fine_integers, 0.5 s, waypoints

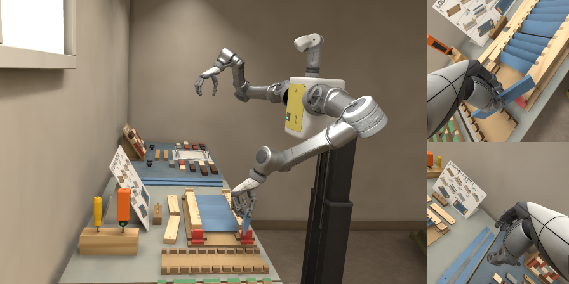R 503 -322 1366, 0 0 -100, 98 21 0, 62, tips 12 12 134, 25 90 136, 6 89 136, -11 90 131. L 425 421 972, -18 9 -98, -90 38 20, 3, tips 17 -40 134, 25 -60 136, 7 -59 135, -11 -45 62. Base. Camera 749 1664 1475, -15 -97 -18, -99 14 6
50299,-32178,136606,-19779,-24390,-45,6150,1222,1179,13398,2489,8966,13575,639,8932,13571,-1119,9023,13127,42542,42052,97171,16785,-25195,-2691,337,1680,-3993,13410,2531,-5969,13559,674,-5933,13534,-1056,-4474,6157,0,0,0

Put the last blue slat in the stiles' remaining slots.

50290,-32212,136595,-19770,-24386,-61,6177,1189,1189,13396,2490,8955,13574,639,8928,13573,-1118,9010,13125,44731,32341,97262,12106,-26966,-5206,0,1680,-5194,13009,2382,-5283,13244,588,-5290,13214,-1158,-4720,5997,1,-2,-6
